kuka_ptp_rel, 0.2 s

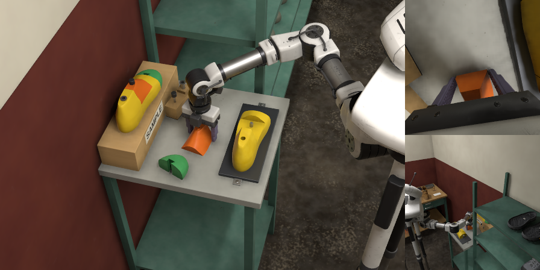R joints 44 96 -100 100 -85 79 137, 753 48 14, 0 0 -100, -99 -15 0, 74. Torso joints 605. Base. Camera -35 1023 1402, 42 -52 -74, -81 -58 -5

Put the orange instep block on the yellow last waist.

GRIP(59.0)
